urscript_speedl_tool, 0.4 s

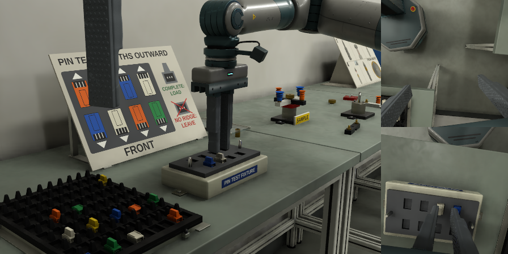R 60 265 900, 0 100 0, -67 0 -74, 23. L -100 58 285, 0 100 0, -46 0 -89, 128. Base. Camera 344, 0 24 97, 100 0 0

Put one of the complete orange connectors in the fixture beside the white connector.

speedl(in_tool([0.088, 0.242, -0.038, 0.00, 0.00, 0.00]), a=5) # right
rq_move(210) # right
speedl(in_tool([-0.001, 0.002, 0.001, 0.00, 0.00, 0.00]), a=5) # left
rq_move(0) # left
set_base([0.000, 0.000, 0.000])
